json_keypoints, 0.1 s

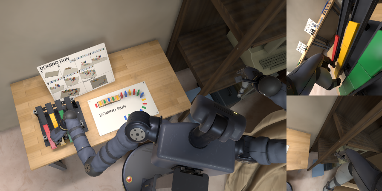R 350 -175 586, 0 0 -100, 100 0 0, 96, tips 15 -12 123, 21 106 124, 4 106 125, -13 107 122, -28 104 102. L 31 655 62, -25 -17 -95, 56 -83 0, 23, tips 15 -20 124, 16 -73 126, 7 -44 74, -10 -40 66, -21 -39 60. Base. Camera -185 245 1470, 39 -1 -92, 19 -98 9
{"right": {"points": [350.0, -175.2, 706.1, 292.0, -175.2, 586.1, 408.0, -175.2, 586.1], "thumb": [15.0, -12.1, 123.1], "index": [21.1, 105.7, 124.2], "middle": [3.9, 106.3, 125.3], "ring": [-12.5, 106.7, 121.6], "little": [-28.2, 104.4, 102.2]}, "left": {"points": [60.7, 674.8, 176.1, 43.4, 636.6, 61.6, 19.0, 672.5, 61.5], "thumb": [14.7, -20.2, 124.3], "index": [15.6, -73.3, 125.7], "middle": [6.6, -43.8, 73.7], "ring": [-9.9, -39.8, 66.1], "little": [-21.4, -38.7, 60.0]}, "base": [0.0, 0.0, 0.000]}

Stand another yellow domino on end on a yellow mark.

{"right": {"points": [349.9, -175.4, 706.1, 291.9, -175.4, 586.1, 407.9, -175.4, 586.1], "thumb": [14.9, -12.0, 123.1]}, "left": {"points": [62.0, 674.4, 170.9, 44.7, 636.4, 56.3, 20.3, 672.4, 56.3], "thumb": [14.5, -20.3, 124.3], "middle": [6.6, -43.9, 73.8], "ring": [-10.0, -39.9, 65.9], "little": [-21.2, -38.7, 60.1]}, "base": [0.0, 0.1, 0.000]}
